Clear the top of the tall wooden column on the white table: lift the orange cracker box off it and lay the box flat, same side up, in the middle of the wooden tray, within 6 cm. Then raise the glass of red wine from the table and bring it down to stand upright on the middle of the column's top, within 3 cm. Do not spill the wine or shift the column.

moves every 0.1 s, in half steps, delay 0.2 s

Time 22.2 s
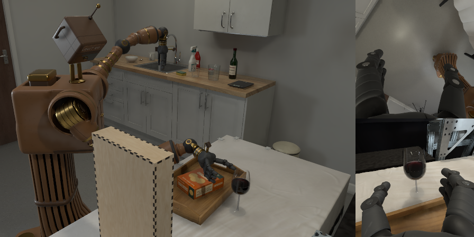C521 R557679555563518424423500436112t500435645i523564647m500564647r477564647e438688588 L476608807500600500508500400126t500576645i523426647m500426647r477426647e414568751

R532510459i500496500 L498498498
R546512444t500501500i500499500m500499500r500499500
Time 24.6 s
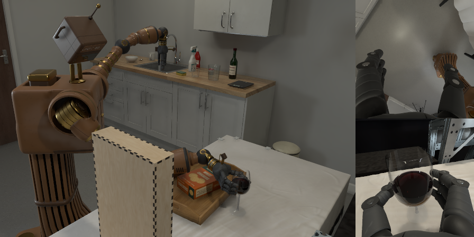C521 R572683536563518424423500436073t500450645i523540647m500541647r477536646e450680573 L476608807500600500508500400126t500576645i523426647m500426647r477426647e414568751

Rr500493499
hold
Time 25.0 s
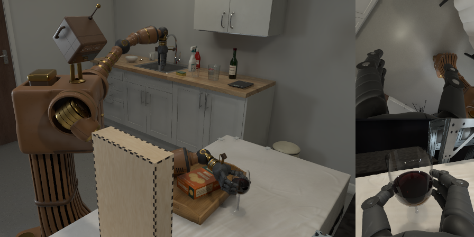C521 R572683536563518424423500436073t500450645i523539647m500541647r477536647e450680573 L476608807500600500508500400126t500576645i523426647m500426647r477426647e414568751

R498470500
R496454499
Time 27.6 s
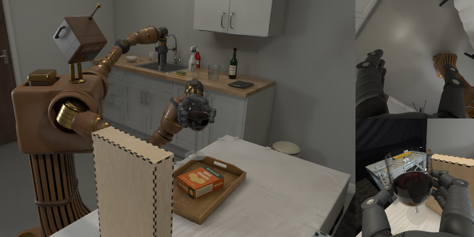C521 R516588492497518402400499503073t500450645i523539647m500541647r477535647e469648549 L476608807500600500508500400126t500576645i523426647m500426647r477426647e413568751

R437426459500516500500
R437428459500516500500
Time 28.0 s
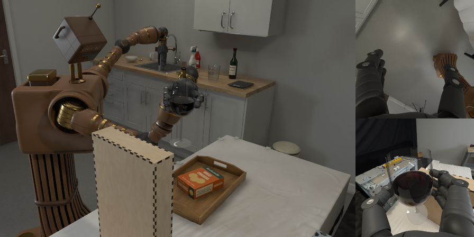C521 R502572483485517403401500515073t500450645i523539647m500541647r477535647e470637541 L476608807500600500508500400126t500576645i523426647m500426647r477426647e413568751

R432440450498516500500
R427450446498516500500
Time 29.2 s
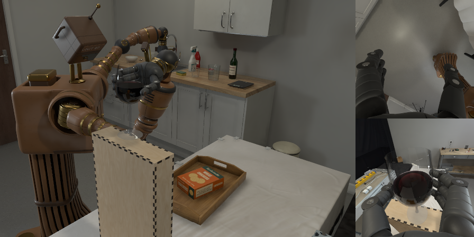C521 R467555457458518411410499543073t500450645i523539647m500541647r477535647e460625516 L476608807500600500508500400126t500576645i523426647m500426647r477426647e413568751

hold
hold
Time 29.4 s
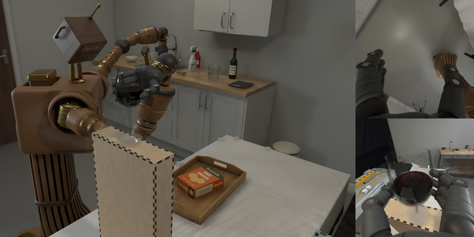C521 R467558456458517411410499543073t500450645i523539647m500541647r477535647e459627515 L476608807500600500508500400126t500576645i523426647m500426647r477426647e413568751

hold
L498498500
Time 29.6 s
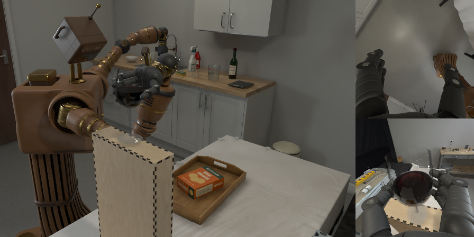C521 R467558457458517411410499543073t500450645i523539647m500541647r477535647e459627515 L476608807500600500508500400126t500576645i523426647m500426647r477426647e413568751

hold
R502500502
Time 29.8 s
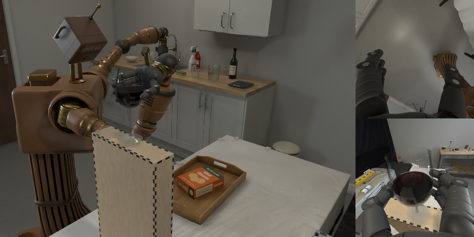C521 R467558456457517411410499543073t500450645i523539647m500541647r477535647e458627515 L477608807500600500508500400126t500576645i523426647m500426647r477426647e414568751

R503504504
R500506502
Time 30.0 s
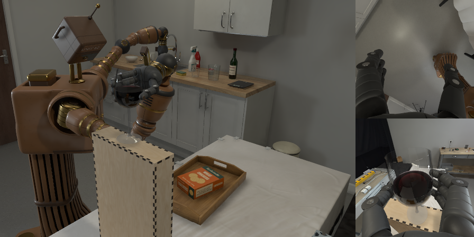C521 R466558456458518411410500543073t500450645i523539647m500541647r477535647e458627515 L476607807500600500508500400126t500576645i523426647m500426647r477426647e414568751

R498506500
R498506498
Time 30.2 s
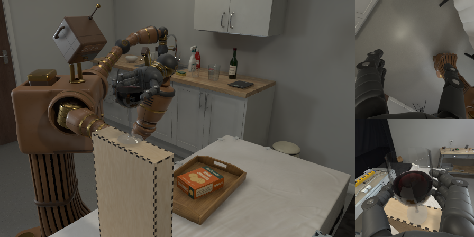C521 R467559457458518411410499543073t500450645i523539647m500541647r477535647e458627515 L477608807500600500508500400126t500576645i523426647m500426647r477426647e414568751

R498506500 L498498500
R496504501 L500500500
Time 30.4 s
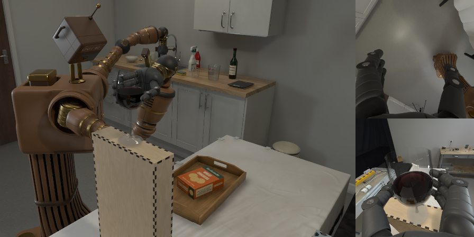C521 R467559457458518411410499543073t500450645i523539647m500541647r477535647e458628515 L476608807500600500508500400126t500576645i523426647m500426647r477426647e414568751

R496504501
R496506501
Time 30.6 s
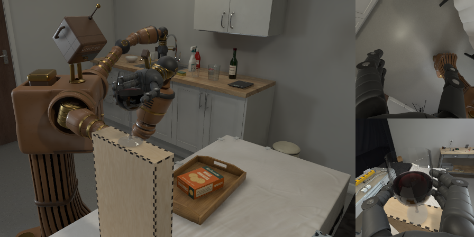C521 R467561456458518411410499543073t500450645i523539647m500541647r477535647e458629514 L476607807500600500508500400126t500576645i523426647m500426647r477426647e414568751

R498498500
hold
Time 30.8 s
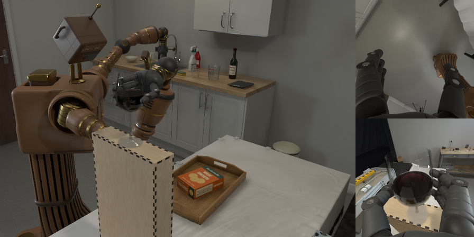C521 R467561456458517411410500543073t500450645i523539647m500541647r477535647e457629514 L476608807500600500508500400126t500576645i523426647m500426647r477426647e414568751

hold
hold
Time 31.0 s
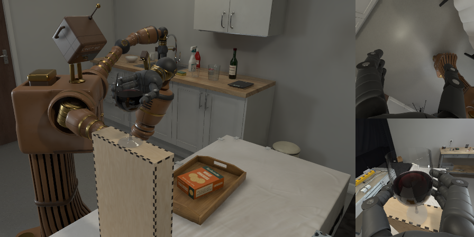C521 R467561457458518411410500543073t500450645i523539647m500541647r477535647e457629513 L476608807500600500508500400126t500576645i523426647m500426647r477426647e414568751

hold
hold
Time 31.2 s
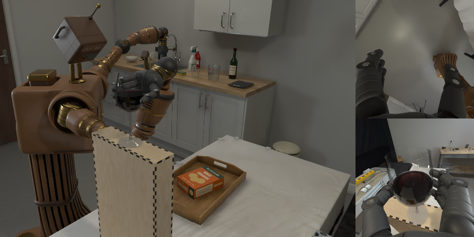C521 R467561456458517411410500543073t500450645i523539647m500541647r477535647e457629514 L477608807500600500508500400126t500576645i523426647m500426647r477426647e414568751

Rt500517499i500489498m500489499
Rt500508500i500495499m500495499r500497499
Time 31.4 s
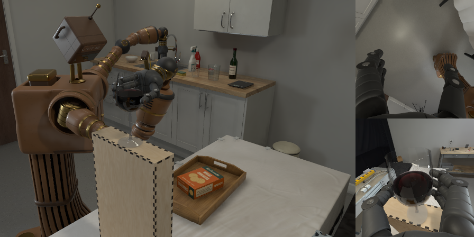C521 R467561456458518411410500543073t500450645i523539647m500541647r477535647e457629514 L476608807500600500508500400126t500576645i523426647m500426647r477426647e414568751

Rt500499500i500501500m500501500r500501500
Rt500498500i500502500m500502500r500502500
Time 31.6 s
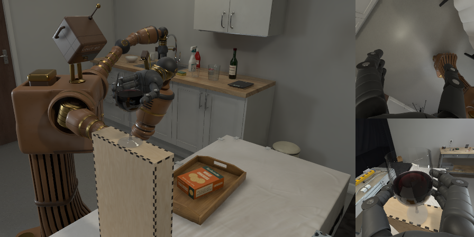C521 R467561456458518411410500543073t500450645i523539647m500541647r477535647e457629514 L476608807500600500508500400126t500576645i523426647m500426647r477426647e414568751

Rt500497500i500503500m500503500r500503500
Rt500497500i500504500m500504500r500504500
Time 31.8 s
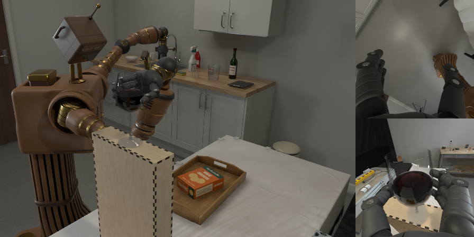C521 R467561456458518411410500543074t500449645i523540647m500541646r477536646e457629514 L476608807500600500508500400126t500576645i523426647m500426647r477426647e414568751

Rt500492500i500512500m500510500r500514500
Rt500490500i500515500m500514500r500520500
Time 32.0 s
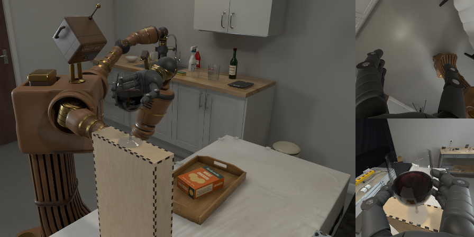C521 R467561456458518411410500543077t500447645i523541647m500543647r477537647e457629514 L476608807500600500508500400126t500576645i523426647m500426647r477426647e414568751

Rt500494500m500511500 L496498501
Rt500499500r500509500
